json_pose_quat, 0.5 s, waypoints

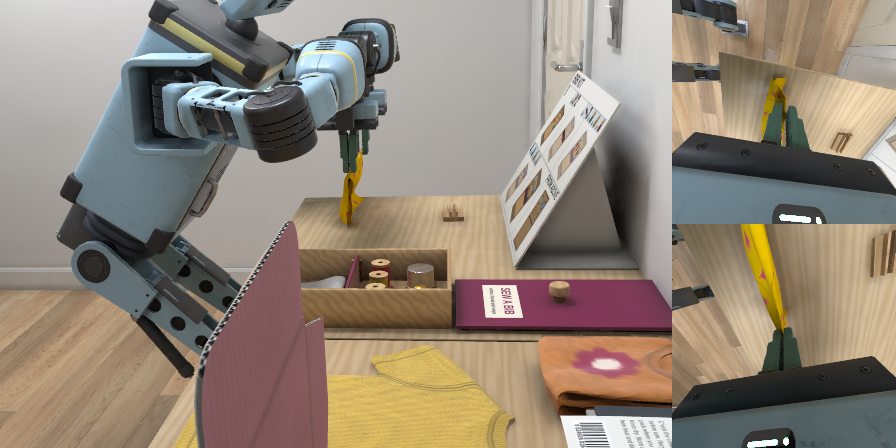R 383 -202 120, 0 0 -100, 100 -4 0, 2. L 389 -28 117, 0 0 -100, 100 -5 0, 8. Base. Camera 546 -1693 467, -12 95 -29, 99 11 -5
{"right": {"position": [0.383, -0.202, 0.120], "rotation": [0.001, -0.722, -0.691, 0.000], "gripper": 0.002}, "left": {"position": [0.389, -0.028, 0.117], "rotation": [0.001, -0.723, -0.690, -0.002], "gripper": 0.008}, "base": [0.000, 0.000, 0.000]}

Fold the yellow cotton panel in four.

{"right": {"position": [0.453, -0.204, 0.059], "rotation": [0.000, -0.722, -0.691, -0.001], "gripper": 0.000}, "left": {"position": [0.460, -0.031, 0.054]}}
